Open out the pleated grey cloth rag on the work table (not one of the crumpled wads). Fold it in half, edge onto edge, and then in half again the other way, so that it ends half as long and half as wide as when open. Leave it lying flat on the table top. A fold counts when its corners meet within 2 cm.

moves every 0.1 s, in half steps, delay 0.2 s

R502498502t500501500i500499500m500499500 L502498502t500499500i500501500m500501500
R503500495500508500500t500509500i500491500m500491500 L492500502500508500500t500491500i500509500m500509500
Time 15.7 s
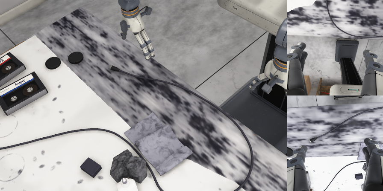C551 R466711483499600500566500425126t500425646i512574647m488574647e487657497 L568699400501600500435501576126t500575645i512426647m488426647e582646419

R505504485500522500500t500512500i500488500m500488500 L478506501498522500500t500488500i500512500m500512500
R508508472500532500500t500511500i500489500m500489500 L461512499498532500500t500489500i500511500m500511500
R510512463500536500500t500508499i500490499m500490499 L448518495498536500500t500491500i500511500m500511500
R511516457500536500500t500507500i500489500m500489500 L439520495496536501500t500493500i500511500m500511500
R510518455500536500500t500506500i500489500m500489500 L438522496496536501500t500494500i500511500m500511500
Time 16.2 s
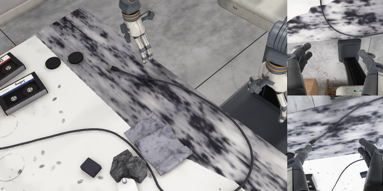C551 R468713477500600500549500413104t500438646i512560647m488560647e488658492 L561702400501600499451501587105t500562646i512440647m488440647e575648419

R510518455500536500500t500506500i500488500m500488500 L438522498497534503500t500494500i500511500m500511500
R511518457498534500500t500507500i500489500m500489500 L440524497498534502500t500494500i500511500m500511500
R513518458498534500500t500508500i500489500m500489500 L440524497498536500500t500493500i500511500m500511500
R513520458500536500500t500508500i500488500m500488500 L439524495498536500500t500492500i500512500m500512500
R511520457500536500500t500509500i500488500m500488500 L439526495497534503500t500491500i500512500m500512500
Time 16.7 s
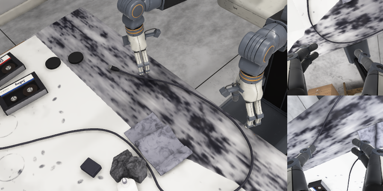C551 R470719465500600500520500402078t500448646i512543647m488543647e489663482 L544709398500600497481503598079t500552646i512456647m488456647e561653417

R511520457500534500500t500509500i500488500m500488500 L442528497497534503500t500491500i500512500m500512500
R511522459498534500500t500509500i500488500m500488500 L442530499496536501500t500491500i500512500m500512500
R512524460498534500500t500510500i500495500m500495500 L444530496496536501500t500491500i500511500m500511500
R510524461500536500500t500512500i500494500m500494500 L444532496498534500500t500489500i500506500m500506500
R510524461500536500500t500512500i500496500m500496500 L446532496498534502500t500488500i500504500m500504500
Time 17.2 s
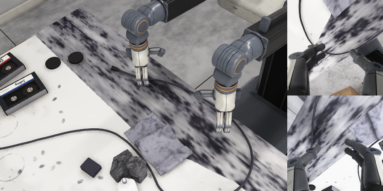C551 R472725454500600500488500401049t500461646i512527647m488527647e491668472 L528717397498600495513505599049t500539646i512473647m488473647e548660416

R510528461500536500500t500505500i500498500m500498500 L446534498498536502500t500488500
R511530465500534500500t500508498i500492498m500492498 L448538497497536503500t500493498i500507498m500507498
R511530465500534500500t500505500i500499500m500499500 L450540497496534501500t500496500i500501500m500501500
R509532467498534500500t500508498i500494499m500494499 L452542496496534501500t500498500
R508534470498536500500t500515495i500490497m500490497 L454546498496534501500
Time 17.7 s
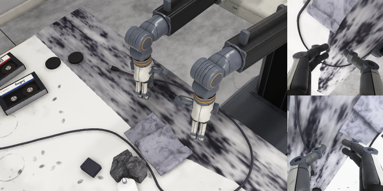C551 R475733444500600501457501410030t500474645i512521646m488521646e492675462 L514727395496600495543507590029t500526645i512480646m488480646e536668414

R508536472500536500500t500500501i500502500m500502500 L459550499498534502500t500499500i500498500m500498500
R508540474500534500500t500496502 L463552498498536502500
R507542478500534502500 L467554497496536501500
R505540485498534502500 L475554499496534501500
R504536491498532500500t500499500 L486548501498532500500
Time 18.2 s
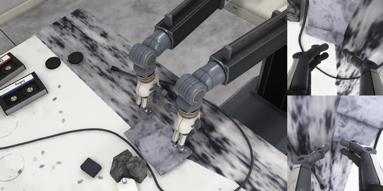C551 R476744436500600500431500428028t500477646i512522646m488522646e493684455 L503741394494600494569508572030t500524646i512477647m488477647e527680413

R503528497500524500500 L494540501498524502500
R502522500 L498530500
R502514500 L500520500
hold
hold
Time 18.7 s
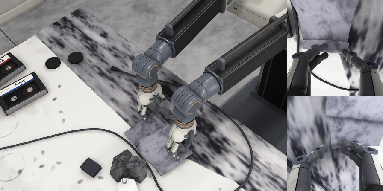C551 R477752435500600500420500440030t500476646i512523646m488523646e493690454 L501752394492600494580510559030t500524646i512477647m488477647e526689413

R500496502
hold
hold
hold
R502494502 L503494503
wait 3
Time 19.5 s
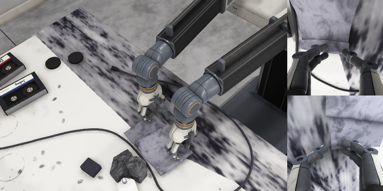C551 R477751435500600500420500440030t500476646i512523646m488523646e493690454 L501751394492600494580510559030t500524646i512477647m488477647e526689413

R500500502 L500500500
R496508499 L500510500500498500500
R493518497500498500500 L502520500
R495520497 L502522500
R500518500 L502518502
R502510502 L500510502
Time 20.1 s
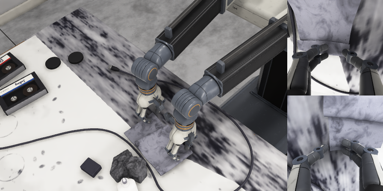C551 R476755434500600501420500440030t500476646i512523646m488523646e492693453 L501755394492600494579510560030t500524646i512477647m488477647e526692413

R502504502 L500504502
hold
Ri500500501
R502502502m500500501
hold
R503502505 L504500501
R508502517 L514500507502498498500
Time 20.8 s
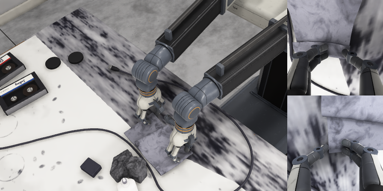C551 R476756434499600500420500440030t500476646i512523646m488523646e492694453 L501757394492600494579510560030t500524645i512477647m488477647e526693413

R514502536500498498500 L530502514
R522502561 L550502524503498495500
R528500578500498500500 L567502532505498493500
R529500586502496500500 L573502535506496492500t500503501
R529502584 L573502533506496492500
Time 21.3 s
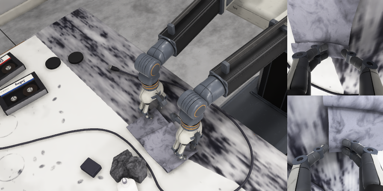C551 R479756444499600499421499438030t500476646i512523647m488523647e497694464 L510757398496600496579506561028t500522645i512477647m488477647e532693416

R524502568502498498500 L566502520t500504501
R518500551 L557500506503500495500i500501500
R510502528i500499500 L547500483
L540502466t500503501
L539502456
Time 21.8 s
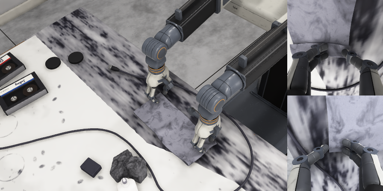C551 R484756459500600499422499437030t500476646i512523647m488523647e502694478 L525757401499600500578501563030t500524645i512477646m488477646e544693417

L539500456
L537500457
L532500462
Rm500499500 L526500470t500499500i500498501
R501500504 L520500479
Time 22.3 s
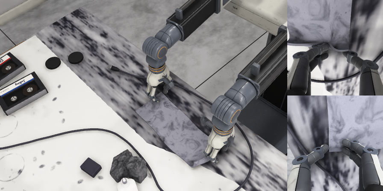C551 R484756459500600499422500437030t500476646i512523647m488523647e502694478 L534757391500600500578500563031t500526646i512478646m488477646e551694408

L510498490t500498499
hold
hold
L500494502
R502502502i500499499m500500499 L500480502
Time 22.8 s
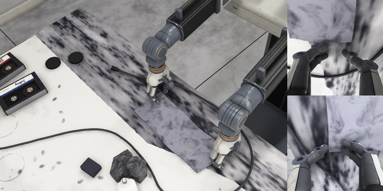C551 R484756459500600500422500437030t500476646i512523647m488523647e502694478 L536758388500600500578500563030t500524645i512477647m488477646e553694406

L501466506
L497464523
L491474543
Rm500500501 L488490554
Ri500500501 L489504550500502500500
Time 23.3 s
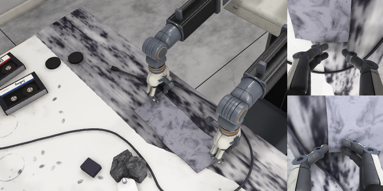C551 R484756459500600500422500437029t500476646i512522646m488523646e502694478 L535752392500600500578500563030t500524645i512477647m488477646e553689410

L493518532
L497528513
R500502502 L499528504
L500520502
Rm500501501 L502510502
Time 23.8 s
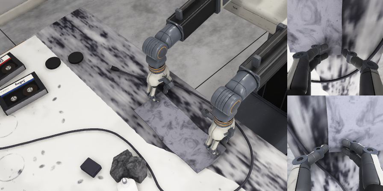C551 R484756459500600500422500437029t500476646i512522646m488523646e502694478 L533757399500600500578500562030t500524645i512477647m488477646e552693416

Ri500501501
hold
hold
Rt500505500i500495500m500495500 Lt500496500i500506499m500504500
Li500506500
Rt500505500i500494500m500494500 Lt500496500m500504500
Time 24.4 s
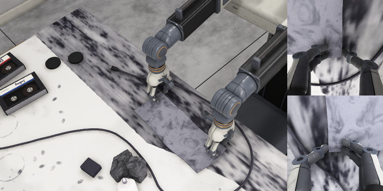C551 R484756459500600499422500437028t500477646i512522647m488522647e502694478 L533758399499600500578501562029t500523645i512477647m488477646e552694416

Rt500505500i500495500m500495500 Lt500496500i500505500m500504500
Rt500505500i500495500m500495500 Lt500496500i500505500m500504500
Rt500505500i500495500m500495500 Lt500496500i500505500m500504500
Rt500505500i500495500m500495500 Lt500496500i500505500m500504500
Rt500505500i500495500m500495500 Lt500496500i500505500m500504500
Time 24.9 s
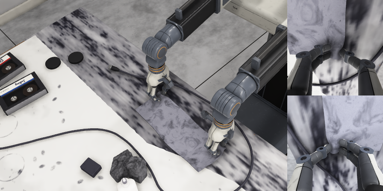C551 R484756459500600500422500437013t500485646i512515647m488515646e502694478 L533758399499600500578501562016t500517645i512485646m488483646e552694416

Rt500505500i500495500m500495500 Lt500496500i500505500
Rt500505500i500495500m500495500 Lt500496500i500505500m500503500
Rt500506500i500495500m500495500 Lt500496500i500504500m500503501
Rt500506499i500495500m500495500 Lt500496500i500504500m500503501
Rt500502499i500494500m500499500 Lt500495500i500505500m500504500
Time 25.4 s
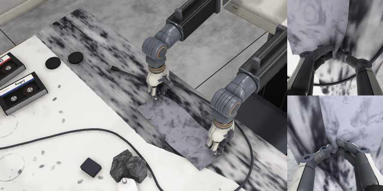C551 R484756459500600500422500437004t500489647i512510647m488510647e502694478 L533758399500600500578501562006t500512645i512490646m488488646e552694416

Rt500505498i500498499m500498499 L502502502t500495500m500505500
Rt500509497i500495498m500495498 Lt500494500i500506500m500505500
Rt500512495i500493497m500492497 Lt500498499i500501499m500505500
Rt500513495i500492497m500491497 Lm500506499
Lm500507499
Rt500511495 Lt500494498i500503499m500503499
